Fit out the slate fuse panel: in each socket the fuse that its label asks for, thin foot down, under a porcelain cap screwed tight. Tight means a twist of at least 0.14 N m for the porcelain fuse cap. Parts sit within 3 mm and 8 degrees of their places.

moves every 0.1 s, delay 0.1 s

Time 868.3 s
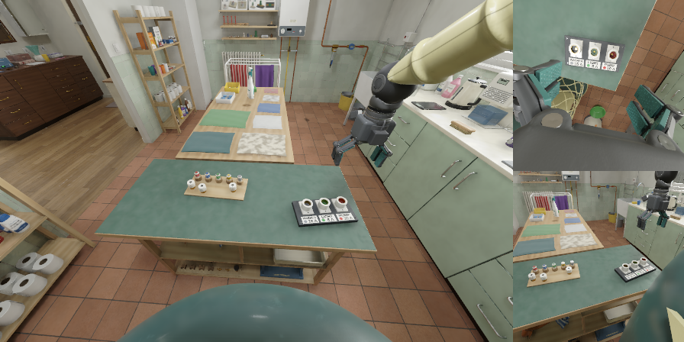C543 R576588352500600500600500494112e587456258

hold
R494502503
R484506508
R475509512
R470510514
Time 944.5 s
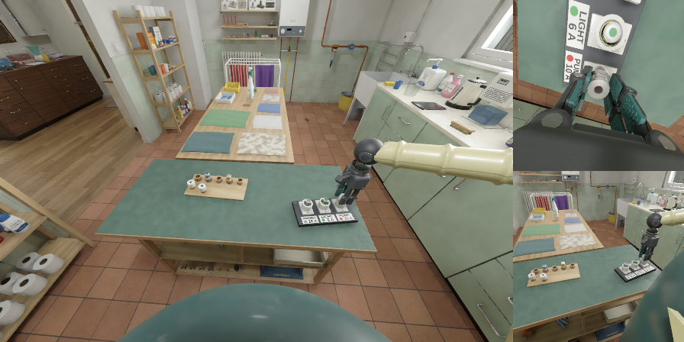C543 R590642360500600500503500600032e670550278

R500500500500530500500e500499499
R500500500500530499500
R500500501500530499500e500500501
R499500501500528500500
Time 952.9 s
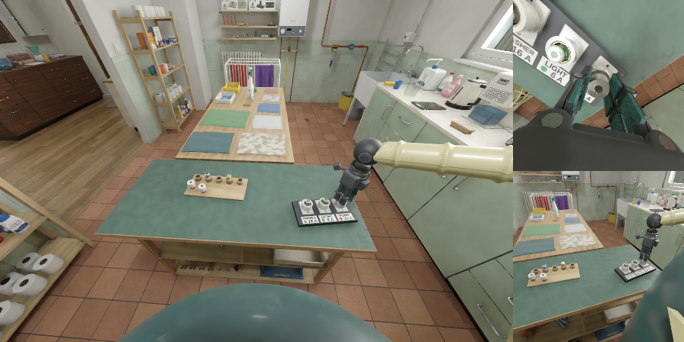C543 R589642360500600500588500547032e670547279

R499500500500509500500e501505500
R499500500500519500500
R500501500500522500500
R500501501500521500500
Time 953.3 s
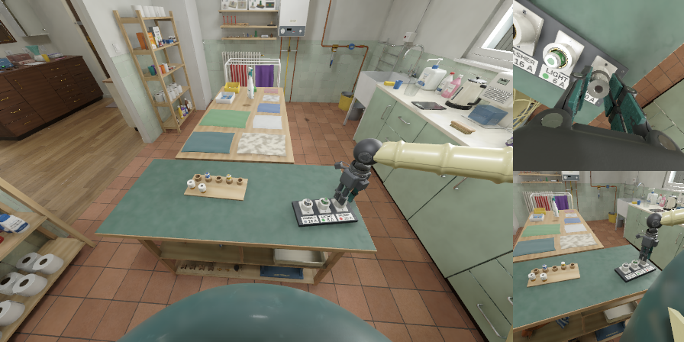C543 R589642360500600500595500531032e670548279

R500501501500521500500
R500501500500522500500
R499501500500522500500e501500499
R499501500500520500500
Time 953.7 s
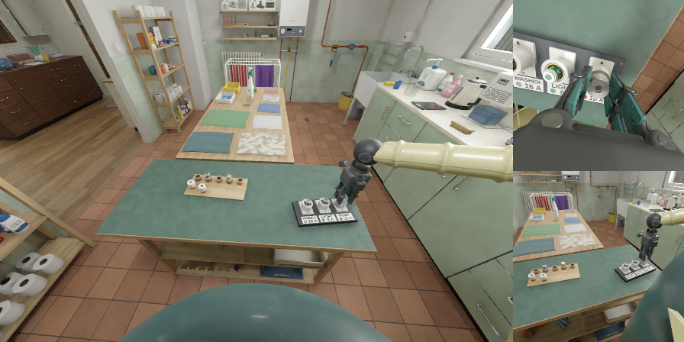C543 R589642360500600500600500498032e670547279

R499500500500512500500
R499500500500504500500
hold
hold
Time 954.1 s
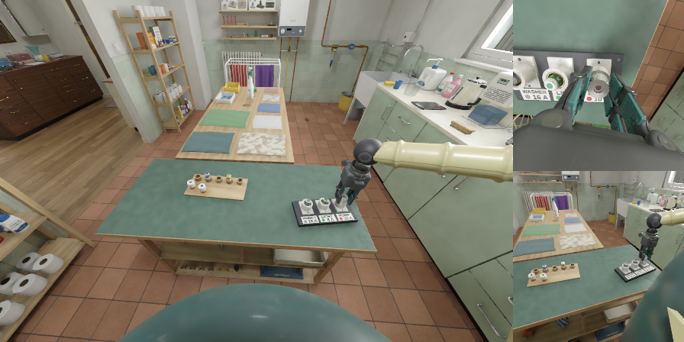C543 R589642360500600500599500483032e669546279

R499500500500509500500
R499500500500517500500
R499500500500519500500e501500499
R499500500500520500500
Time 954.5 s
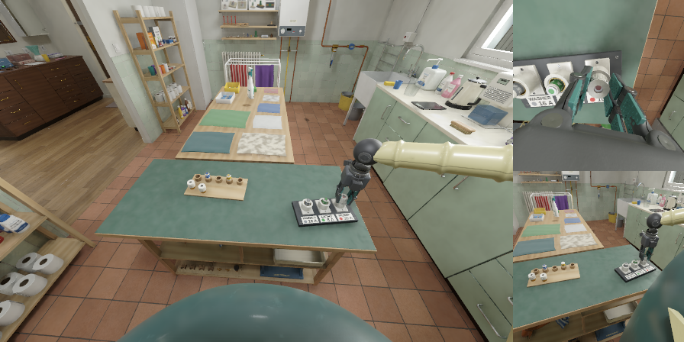C543 R589642360500600500595500467032e669546279

R499500500500520500500
R499500500500519500500e500501500
R499500500500519500500
R500500500500520500500
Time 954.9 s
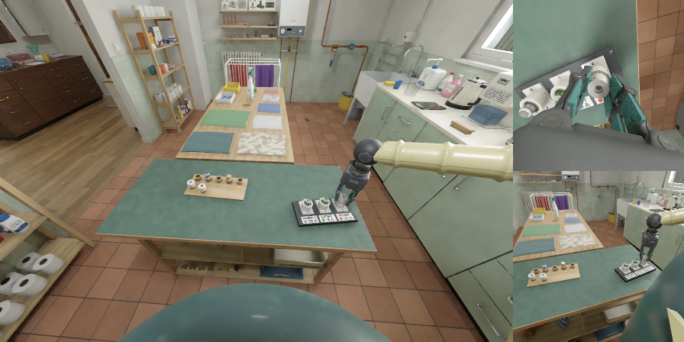C543 R589642360500600500580500441032e669546279

R500500500500520500500
R500500500500519500500e500500500
R500500500500519500500
R500500500500518500500
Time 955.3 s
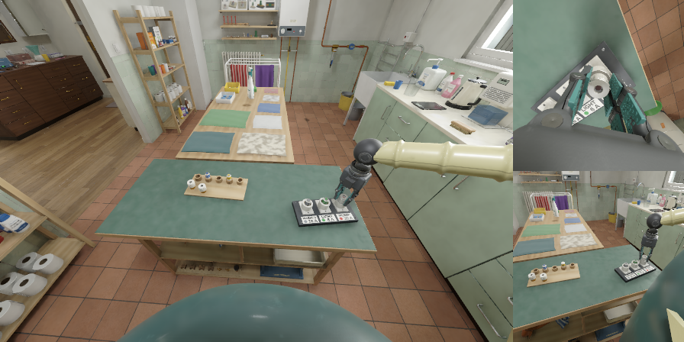C543 R589642360500600500559500419032e669545279

R500500499500511500500
hold
hold
R500500499500509499500e500502501
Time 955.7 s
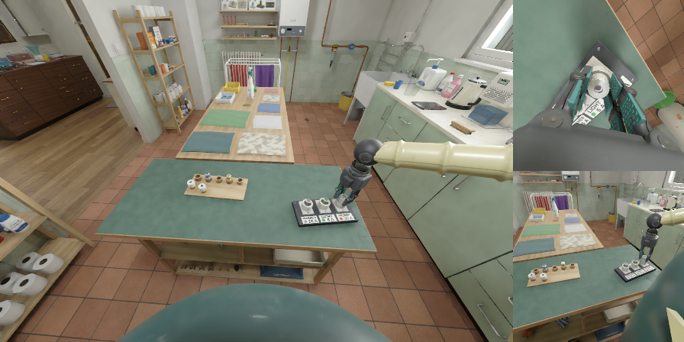C543 R589642360500600500548500412032e669545279

R499500499500518499500
R499500499500521500500
R500500499500520500500
R500500499500521500500
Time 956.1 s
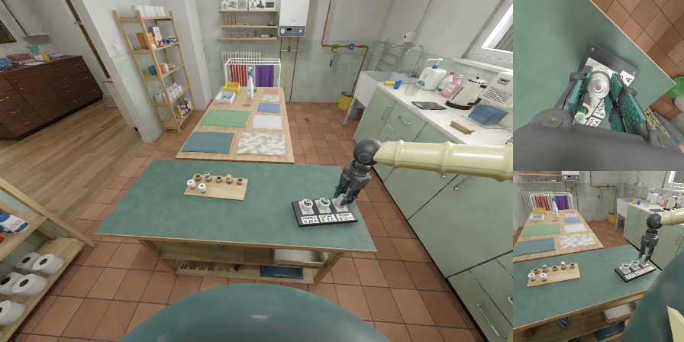C543 R589643360500600500525500403032e669545279

R500500499500521500500e501501499
R500500499500521500500
R500501499500521500500
R499501500500521500500
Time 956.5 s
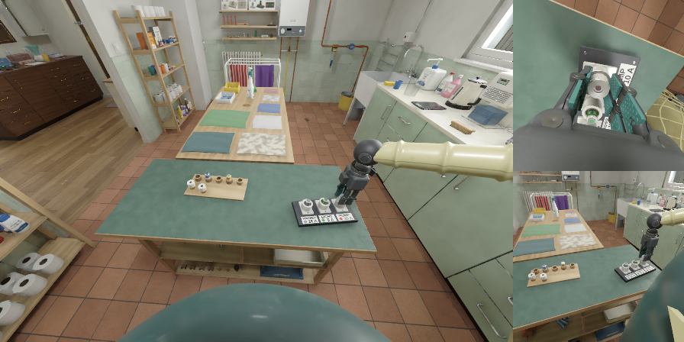C543 R589643360500600500493500400031e669544279

R499501500499519500500e499500502
R499500500499512500500
R500500500500504500507
R499500500500500500506
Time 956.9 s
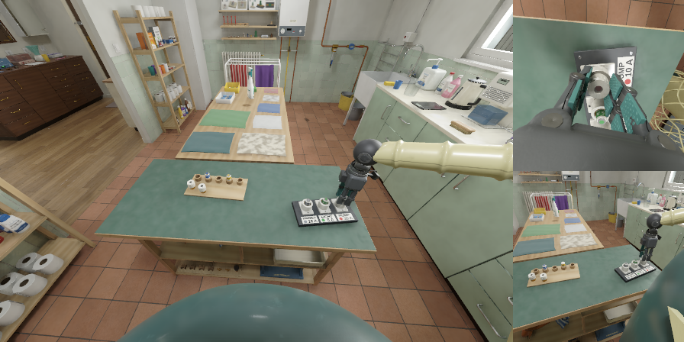C543 R589643360500600500471500404032e668544279

R499500500500500499500
hold
hold
R499500500500500500490
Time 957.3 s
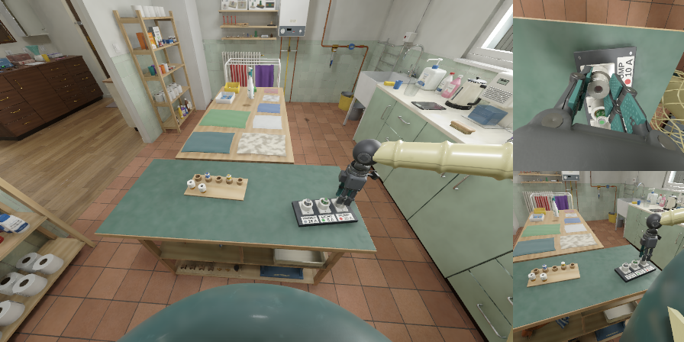C543 R589643360500600500471500404031e668543280

hold
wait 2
R499500500500503500500
R499500500500507500500
R499499500500510500500
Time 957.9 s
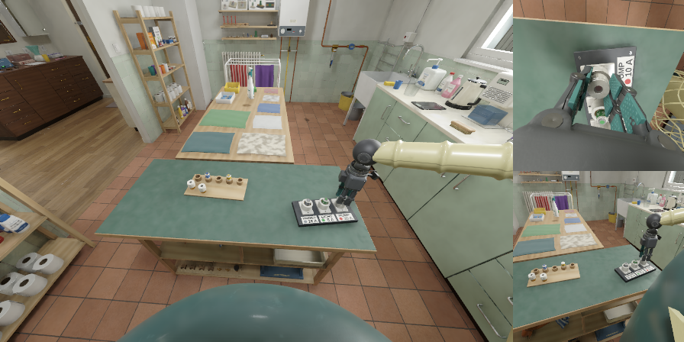C543 R589643360500600500470500404031e668543280

R499499500500511500500
R499499500500512500500
R499500500500511500500
R499500500500506500500e501502499
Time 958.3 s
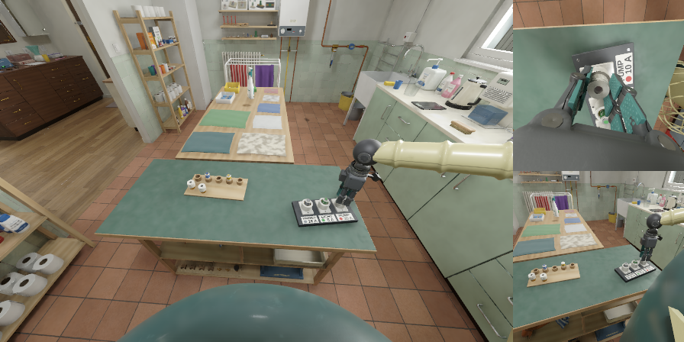C543 R589643360500600500458500409031e668543280

hold
hold
hold
R499500500500501500521
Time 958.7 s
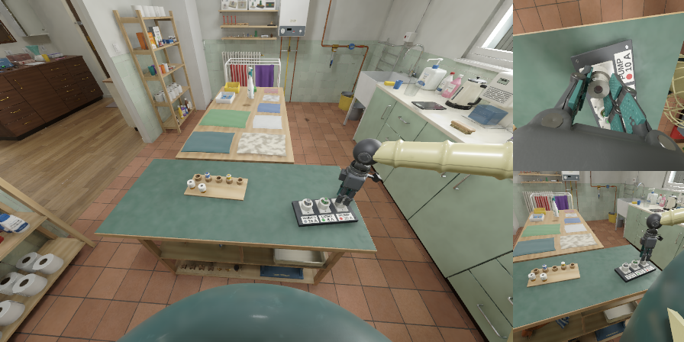C543 R589643360500600500454500411030e668543280

hold
hold
R500499500
hold
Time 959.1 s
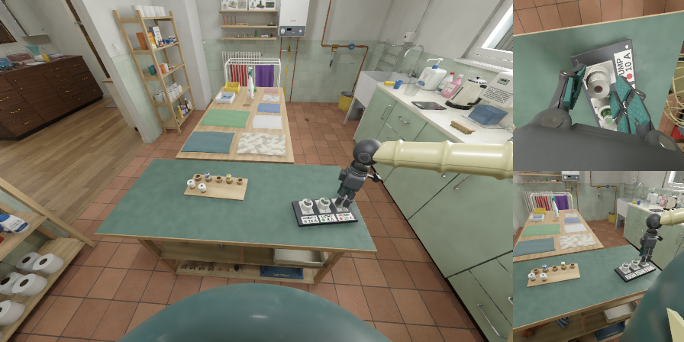C543 R589643360500600500454500411052e668543280

hold
hold
R499490500
R499480500
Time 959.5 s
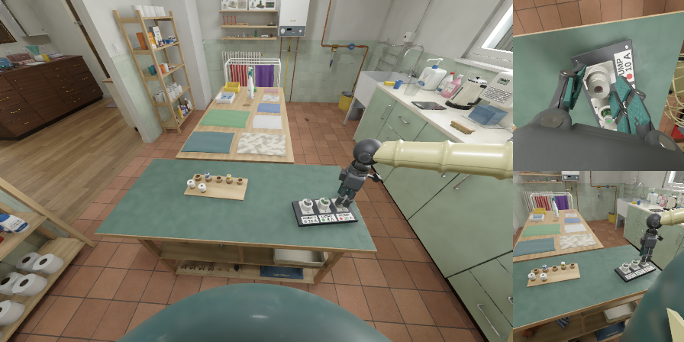C543 R589642360500600499454500411052e668543280

R498473500e501495494
R495472501500498500500
R485475503500491500500
R474480504500485500500
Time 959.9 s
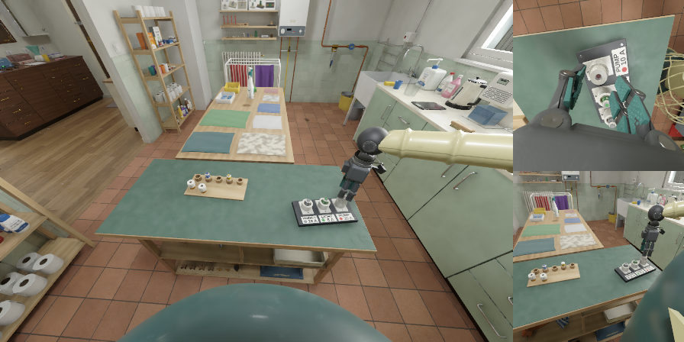C543 R588631361500600500457500410052e668540277

R470487505500483500500
R470491505500482500500e485490522
R471493504500482500500e485492522
R470494505500482500500e484492522
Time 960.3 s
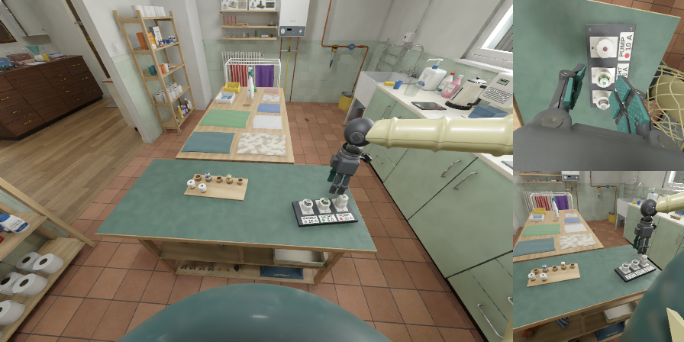C543 R575625363500600500482500402052e662534285

R469495505500482500500e483492522
R469497504500482500500e484493521
R470497504500482501500e483494521
R469496505500482501500e482494521
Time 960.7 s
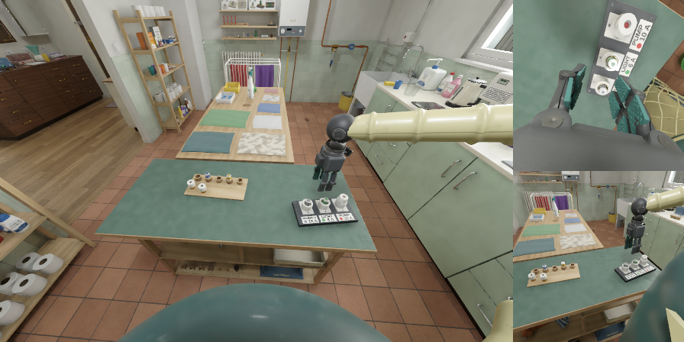C543 R562623365501600500510500400052e655530295

R469496504500482500500e480494522
R468496503500482500500e480495522
R467497504500482500500e480496522
R468498504500482501500e479497521
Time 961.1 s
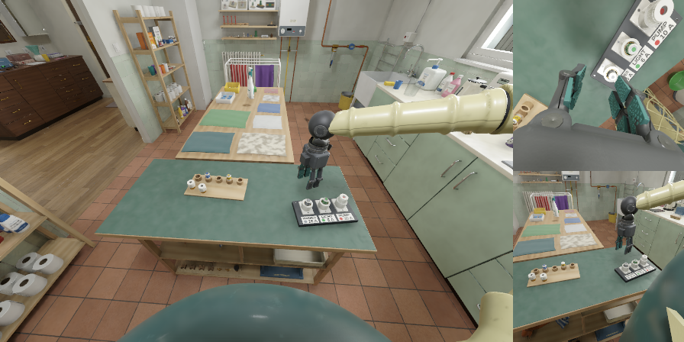C543 R548622366501600500537500407052e646527305

R469500505500482501500e480498520
R470500505500482500500e480499520
R469500505500482500500e479500521
R468500504500482501500e479501520
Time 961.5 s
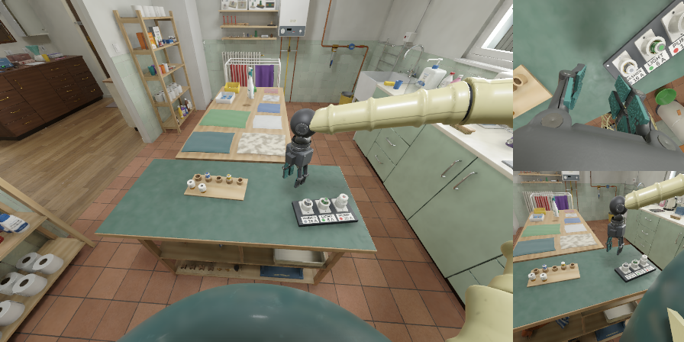C543 R534622369501600500561499421052e636526315

R469499504500482501500e478502519
R470499504501482500500e479501517
R470499503501482500500e478501517
R470499503500482500500e478502517
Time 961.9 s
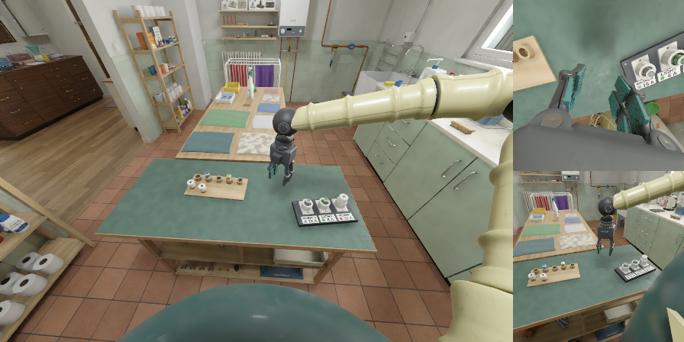C543 R520621370501600500581500442052e626527323

R470500503500482501500e478503516
R470501503500482501500e477504516
R470502504500482500500e476505517
R470502505500482500500e476505516
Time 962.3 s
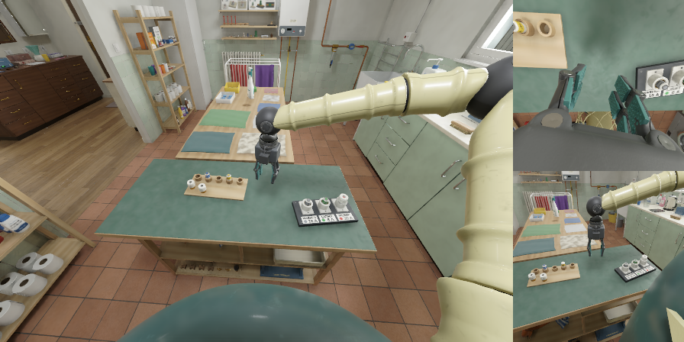C543 R507621372500600500594500466052e616527331

R469503505500482500500e476506516
R470502505501483501500e476507515
R469502504500482501500e475507514
R469502504500482500500e474507514
